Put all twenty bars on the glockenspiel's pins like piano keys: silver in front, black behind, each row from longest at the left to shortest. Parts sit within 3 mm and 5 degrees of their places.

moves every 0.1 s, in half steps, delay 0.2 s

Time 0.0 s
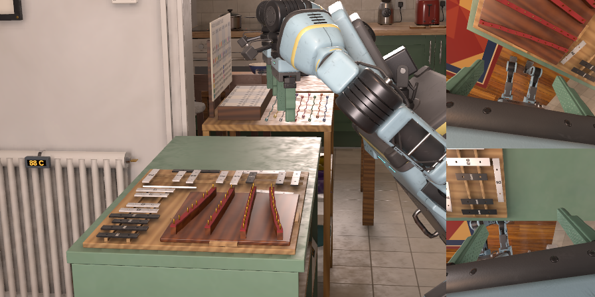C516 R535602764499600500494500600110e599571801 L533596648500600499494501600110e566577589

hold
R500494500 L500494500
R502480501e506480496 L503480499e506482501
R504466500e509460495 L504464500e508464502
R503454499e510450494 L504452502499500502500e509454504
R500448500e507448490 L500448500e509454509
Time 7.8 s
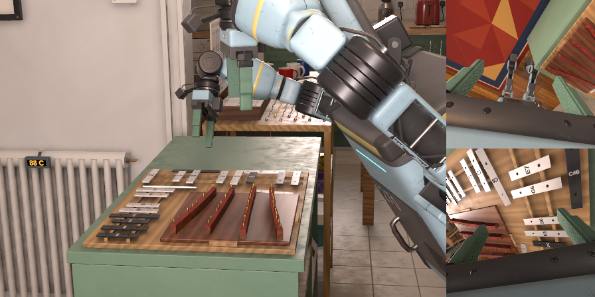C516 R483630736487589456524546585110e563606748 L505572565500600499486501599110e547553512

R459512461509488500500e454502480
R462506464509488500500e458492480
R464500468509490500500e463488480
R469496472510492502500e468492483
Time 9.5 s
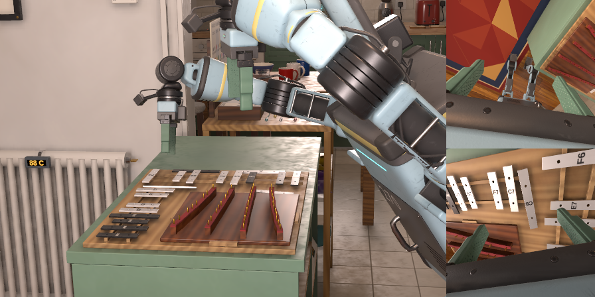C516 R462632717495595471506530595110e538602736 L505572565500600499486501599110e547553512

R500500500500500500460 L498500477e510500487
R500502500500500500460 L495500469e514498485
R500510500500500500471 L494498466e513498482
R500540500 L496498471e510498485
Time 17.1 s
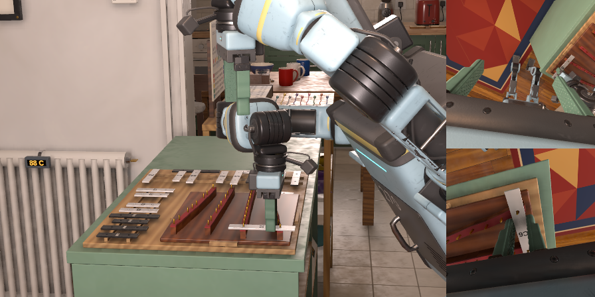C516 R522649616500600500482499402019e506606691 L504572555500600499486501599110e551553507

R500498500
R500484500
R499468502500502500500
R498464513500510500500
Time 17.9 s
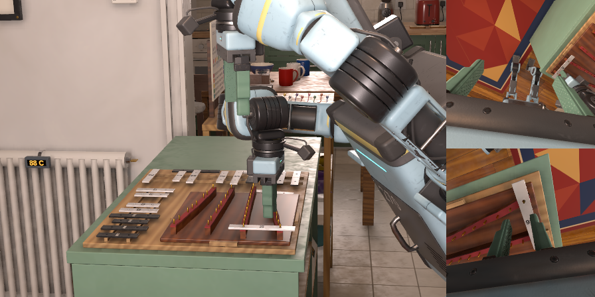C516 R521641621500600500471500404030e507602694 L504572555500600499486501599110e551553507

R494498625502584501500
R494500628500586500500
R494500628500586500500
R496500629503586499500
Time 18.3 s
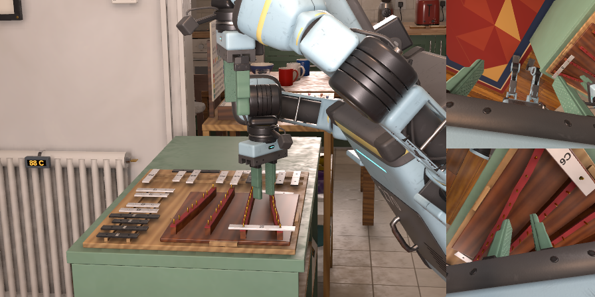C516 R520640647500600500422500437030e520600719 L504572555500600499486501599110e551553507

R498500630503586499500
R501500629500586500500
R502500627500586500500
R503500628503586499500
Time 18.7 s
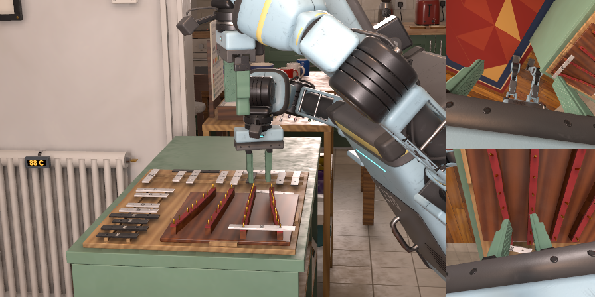C516 R519640675500600500400500499030e547602741 L504572555500600499486501599110e551553507

R504500626503586499500
R505500629502586501500e603504516
R508500628502586501500e590510507
R509500626502584501500
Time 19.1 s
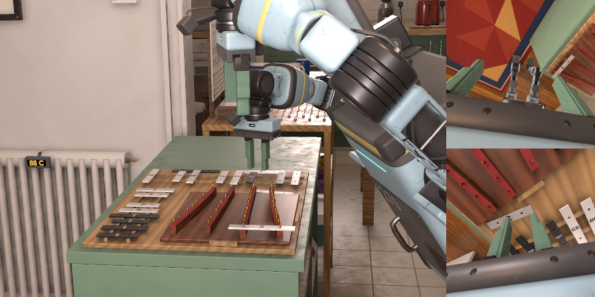C516 R520640700500600500416500555030e575603751 L504572555500600499486501599110e551553507

R509504626502584501500
R510514622502582501500
R511526612503576499500e537500496
R509536584501558498500e526502497
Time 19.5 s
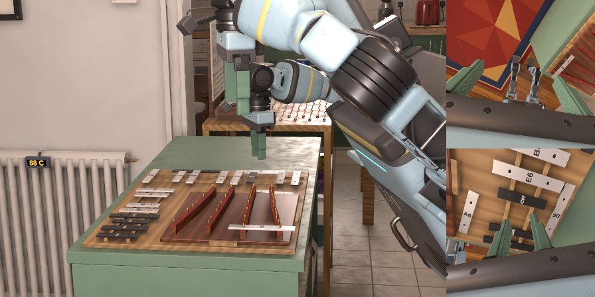C516 R522640732500600500475500597030e593604751 L504572555500600499486501599110e551553507

R505538555502538501500e519504498
R501528527502518501500e512502499
R500516509
hold
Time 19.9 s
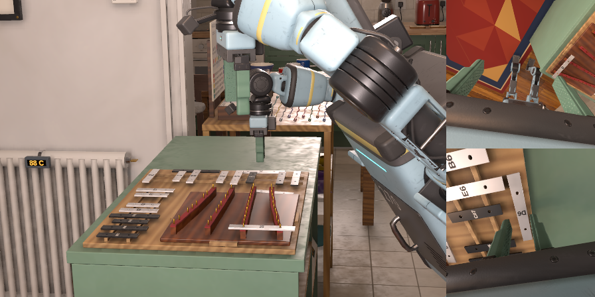C516 R524648748500600500514500599030e600604750 L504572555500600499486501599110e551553507

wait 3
R498500499
hold
R498500499
hold
hold
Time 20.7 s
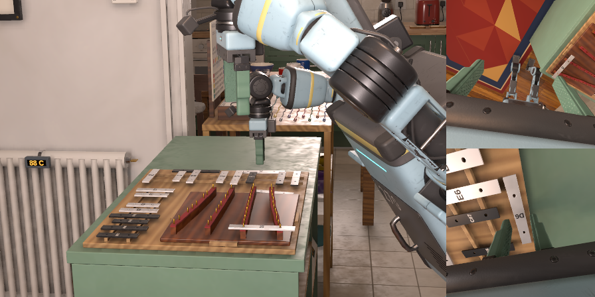C516 R524649749500600500515500599030e600604750 L504572555500600499486501599110e551553507

R502508496
R503518495
R504522497
R502522501
R500522500
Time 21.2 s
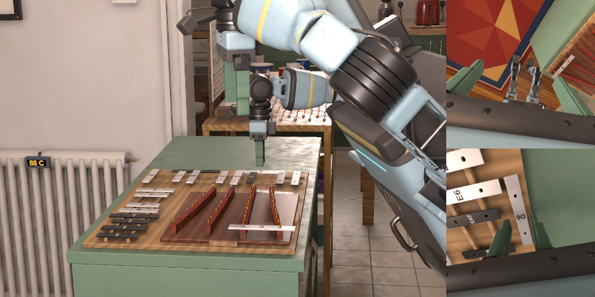C516 R524651748500600500515500599030e600604750 L504572555500600499486501599110e551553507

R500520500
R500512500
hold
hold
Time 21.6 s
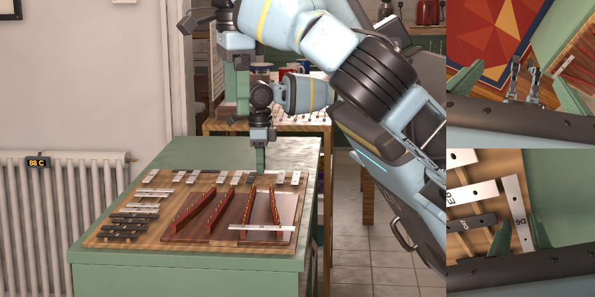C516 R524656748500600500515500599030e601604750 L504572555500600499486501599110e551553507

R500500500500500500470
hold
hold
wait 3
R500496500
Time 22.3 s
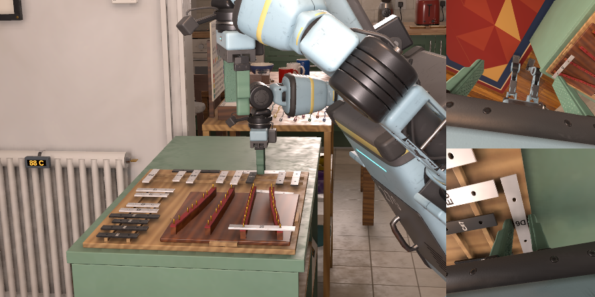C516 R524656748500600500515500599025e601604750 L504572555500600499486501599110e551553507

R498476499
R499454497
R500446487500492500500
R499450471500480500500e490506502
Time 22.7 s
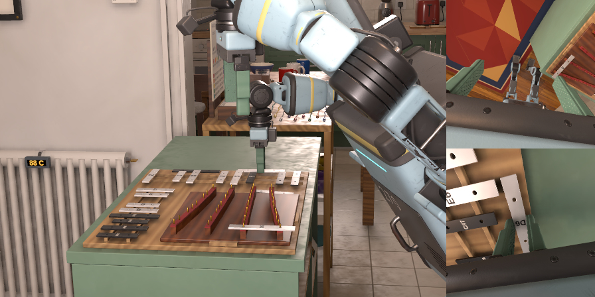C516 R524654748500600500515500599019e601604750 L504572555500600499486501599110e551553507

R497458441500458500500e483510503
R493466412500436500500
R492476392500422500500
R494484382498416499500
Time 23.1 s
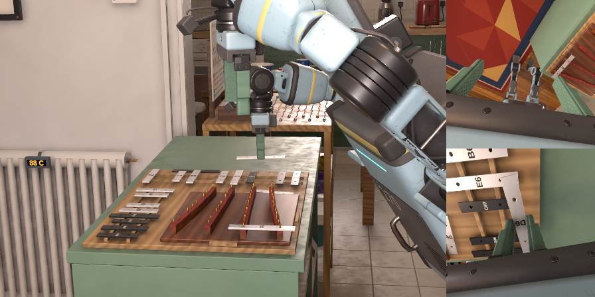C516 R524643741500600500497500600019e599604751 L504572555500600499486501599110e551553507

R495492380499414497500
R492498381499414497500
R490500380498414499500
R493500379498414499500
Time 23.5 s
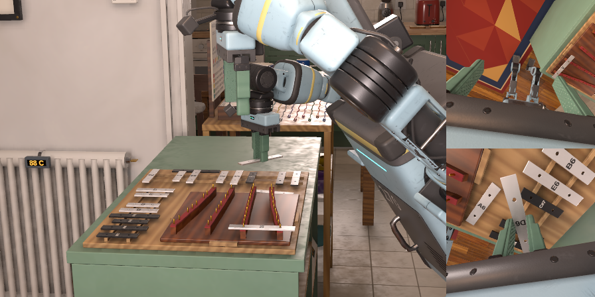C516 R522639716500600501439499579019e588603751 L504572555500600499486501599110e551553506

R493500379498414499500
R493502379498414499500
R493500379498414499500e376492454 Le500502500
R493500379498414499500e374486438
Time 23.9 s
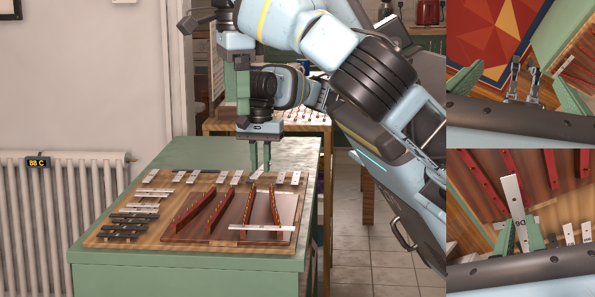C516 R521639693500600501405500533019e565603749 L504572555500600499486501599110e551553507

R493500379498414499500
R493500379498414499500
R493500379498414499500
R493500379497414501500e405494393
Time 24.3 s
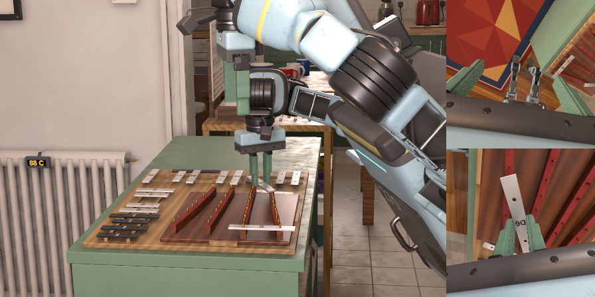C516 R519639663500600501409501459019e537601735 L504572555500600499486501599110e551553507

R493502384497418501500
R493506395498426499500
R496516420500444500500
R495522449499464502500
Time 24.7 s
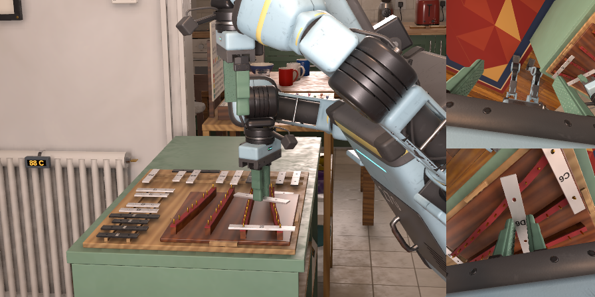C516 R518640637500600500453500412019e515600712 L503572555500600499486501599110e551553507

R498518477497482501500
R499510493498494499500
R500506500
hold
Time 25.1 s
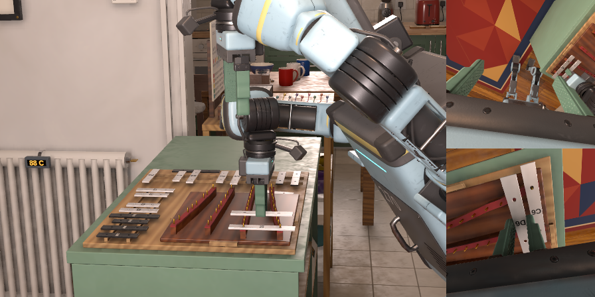C516 R517643624500600500482500402019e509603699 L503572555500600499486501599110e551553507

hold
hold
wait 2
R497500501
R496502500500498500500
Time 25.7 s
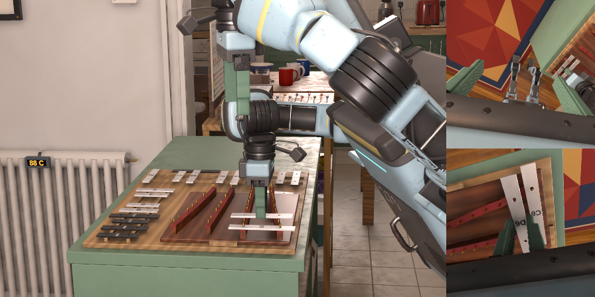C516 R517644624500600500482500402019e509604699 L504572555500600499486501599110e551553507

R497506501
R500508500
R500510500
R500510500
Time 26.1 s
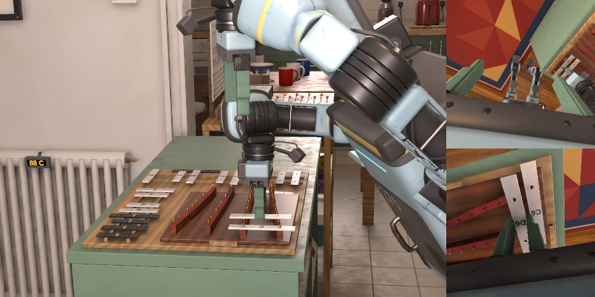C516 R516645624500600500483500401019e509604699 L504572555500600499486501599110e551553507

R500508500
R500508500
hold
hold
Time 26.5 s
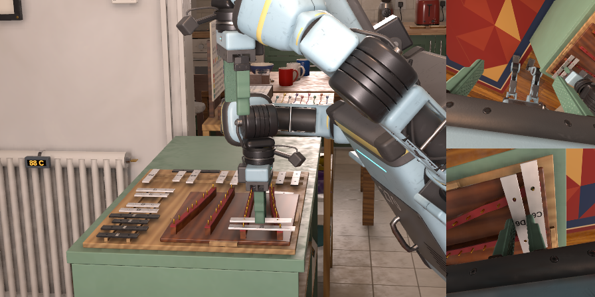C516 R516647624500600500483500401019e509605699 L504572555500600499486501599110e551553507

hold
R500500500500500500515
R500500500500500500511
hold
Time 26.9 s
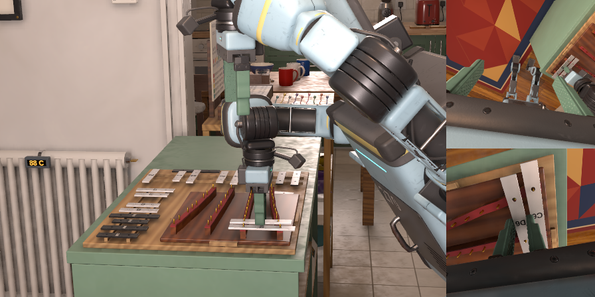C516 R516648624500600500483500401019e509606699 L504572555500600499486501599110e551553507

hold
R500490500
R500474500
R499466506500504500500
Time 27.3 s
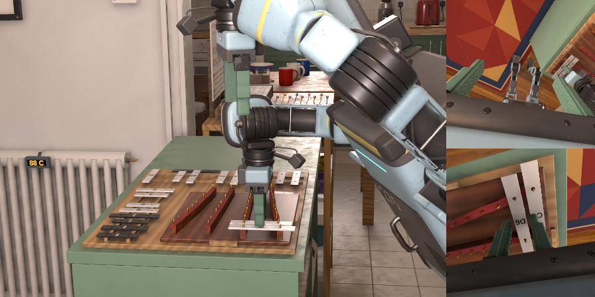C516 R516648624500600500483500401030e509606699 L504572555500600499486501599110e551553507

R499466521500510500500
R495474548500520500500e523478549
R493482581500534500500
R490490608500544500500
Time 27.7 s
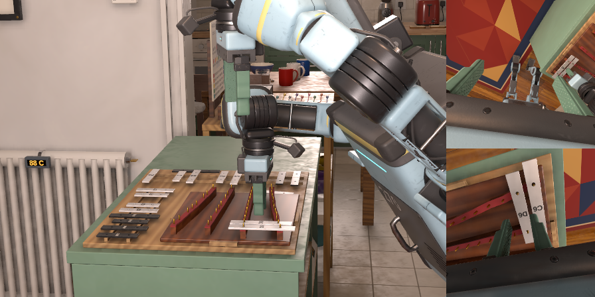C516 R516641626500600500480500402030e510603701 L504572555500600499486501599110e551553507

R487496625500552500500
R487500629502554501500
R488500632503556499500
R489500630501556498500
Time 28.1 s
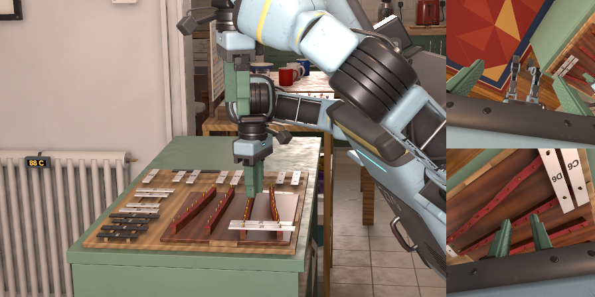C516 R514639645500600499454499411030e523602723 L504572555500600499486501599110e551553507

R488500632500556500500
R486500631502554501500
R487500629502554501500
R487502629502554501500
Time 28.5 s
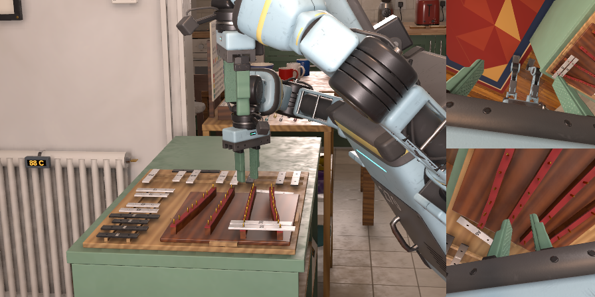C516 R512639677500600499418500443030e548603742 L504572555500600499486501599110e551553507

R488502632502556501500
R487510629503554499500
R488524623501552498500e555502511
R489538603500544500500e540506508
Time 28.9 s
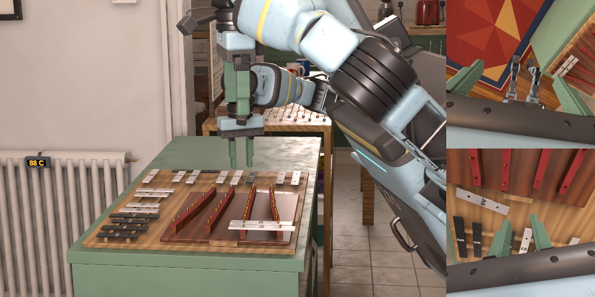C516 R509639703500600500403500476030e570603750 L504572555500600499486501599110e551553507

R492542574502530501500
R494536541502518501500
R497524516
R497510501
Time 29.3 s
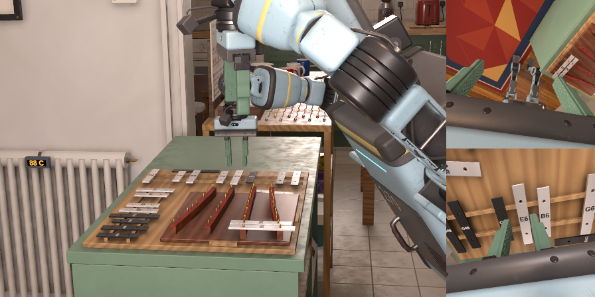C516 R507646729500600499401500514030e579603751 L504572556500600499486501599110e551553507

hold
hold
R500500500
hold
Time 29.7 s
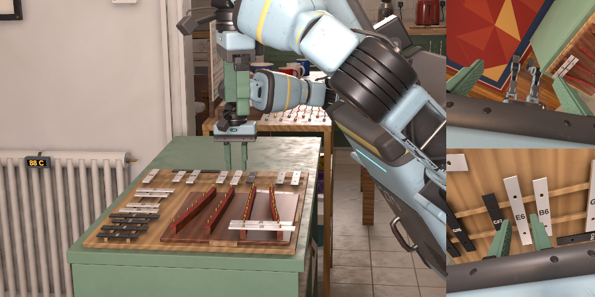C516 R507649731500600500402500517030e580603751 L504572555500600499486501599110e551553507

R500506500
R501514498
R501522498
R500524500
R500518500
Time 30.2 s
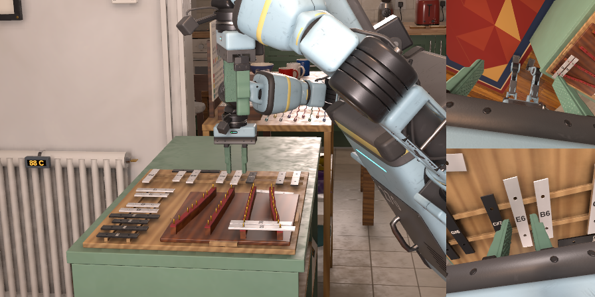C516 R507651731500600500401500517030e580603751 L504572555500600499486501599110e551553507

hold
hold
hold
R500500500500500500470
hold
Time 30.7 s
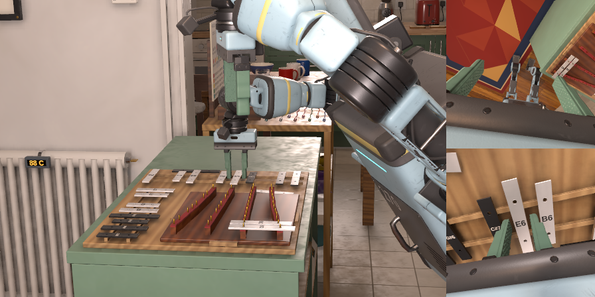C516 R507654731500600500401500517030e581603751 L504572555500600499486501599110e551553507

hold
hold
R500488500
R500466500
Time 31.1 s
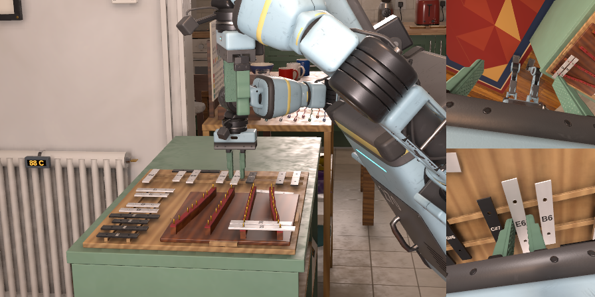C516 R507654731500600500401500517019e581603751 L504572555500600499486501599110e551553507

R501452494502504501500
R502452481500508500500
R504458455500520500500
R507464424500534500500
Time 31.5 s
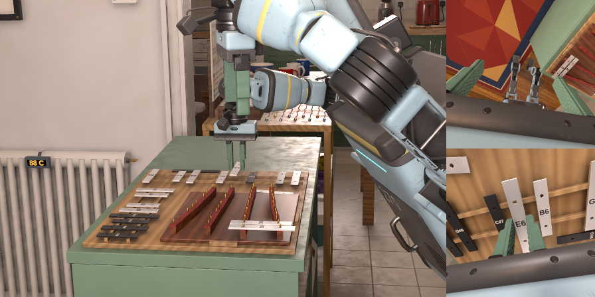C516 R507647730500600500402500519019e580603751 L504572555500600499486501599110e551553507

R511474399500546500500
R511484383500552500500
R512494377500554500500
R513498375498556499500
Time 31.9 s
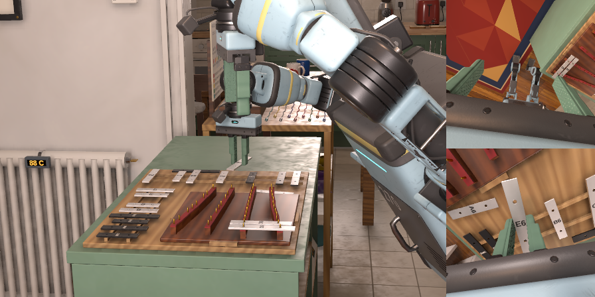C516 R509640711499600501411499546019e574603751 L504572555500600499486501599110e551553507

R513500375498556499500e414498472 Le500500500
R513500375498556499500
R512500377500556500500
R513502375500556500500
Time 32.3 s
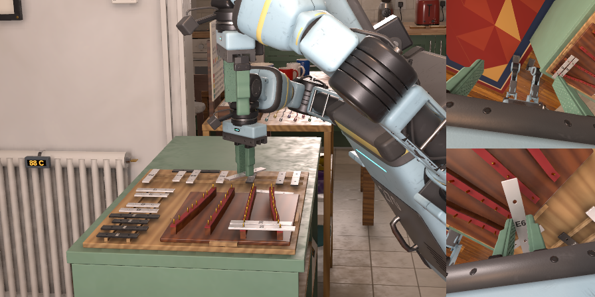C516 R512639684500600501438499578019e557603746 L504572555500600499486501599110e551553507

R513500375497556501500e396488426
R513500375497556501500e401480415
R514500378498556499500
R511502383498554499500
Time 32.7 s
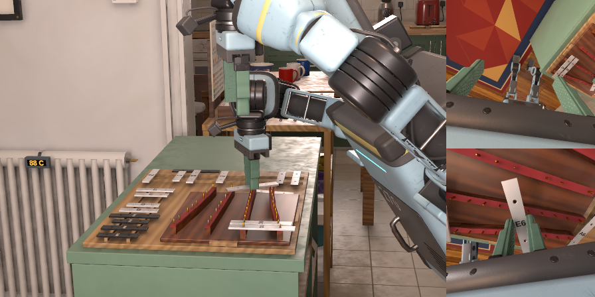C516 R514639657500600501476499597019e533602732 L503572555500600499486501599110e551553507

R509508402499544502500
R507516430499530502500
R505518461498518499500
R501514485498508499500
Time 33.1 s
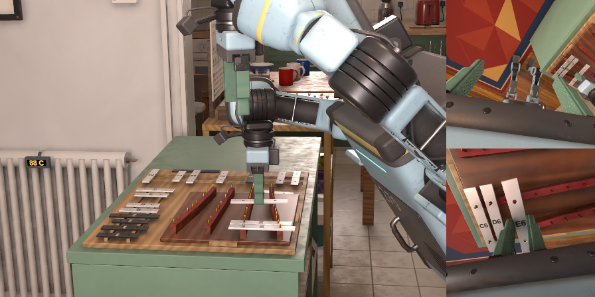C516 R517641634500600501512499599019e515599711 L503572555500600499486501599110e551553507

R499506497
R500502500
hold
hold
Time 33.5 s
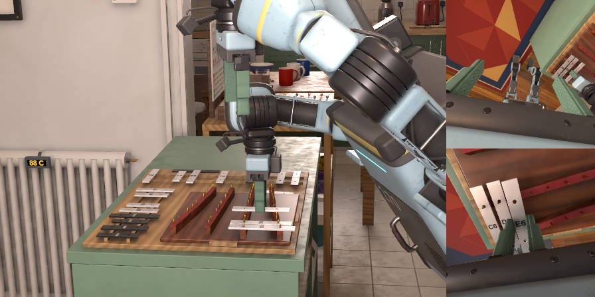C516 R517643631500600500517500599019e512600706 L504572555500600499486501599110e551553507

hold
R498504499
R498508499
R499510497
R500510500
R500510500
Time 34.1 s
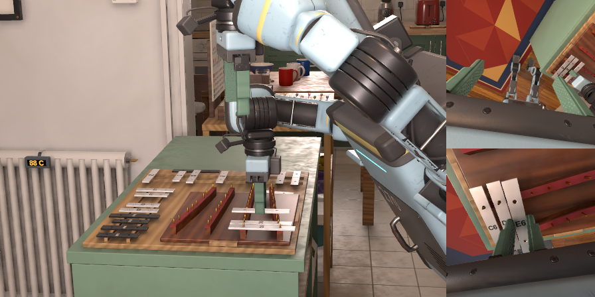C516 R517644630500600500517500599019e512600706 L504572555500600499486501599110e551553507

R500510500
R500510500
R500510500
hold
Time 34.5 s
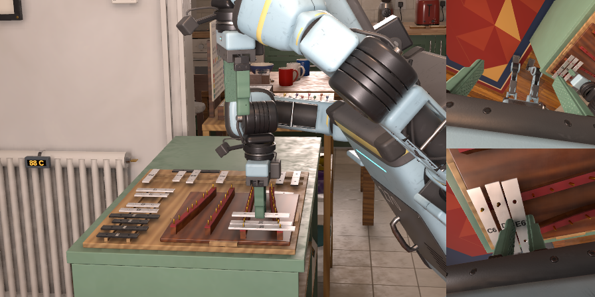C516 R517647630500600500517500599019e512602706 L504572555500600499486501599110e551553507

R500502500
hold
hold
R500502500500502500514
R500502500500502500511
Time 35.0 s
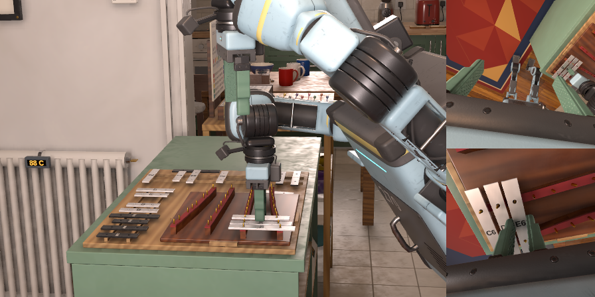C516 R517648630500600500517500599019e512602706 L504572555500600499486501599110e551553507

hold
hold
R500492500
R500476500
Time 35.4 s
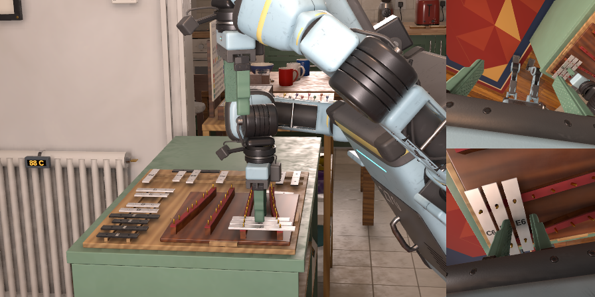C516 R517648630500600500518500598030e512602706 L504572555500600499486501599110e551553507

R497466507500496500500
R490466517500492500500
R476472537500484500500
R459482567500474500500e537498557
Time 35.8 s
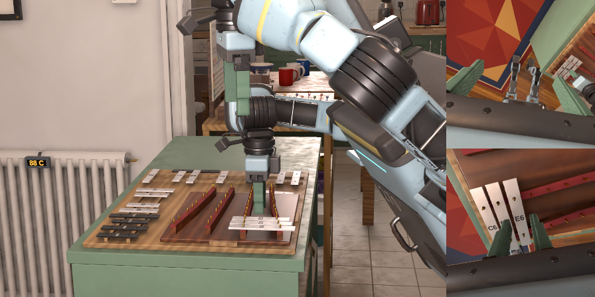C516 R516643631500600500516500599030e513600707 L504572555500600499486501599110e551553507

R444490589500464500500e551504575
R437496601500460500500e558506574
R434500606502458501500
R434502606502456501500
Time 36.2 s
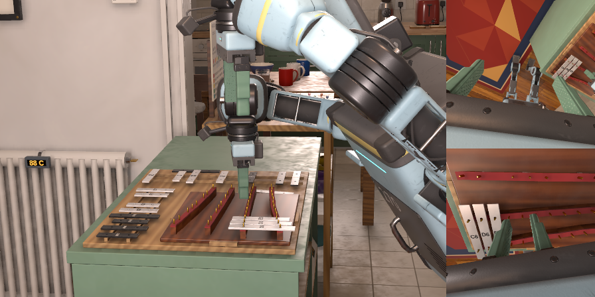C516 R506639647500600499494501600030e520600719 L504572555500600499486501599110e551553507

R433502608501454498500
R433500608500456500500
R432500605502456501500
R431500607502456501500
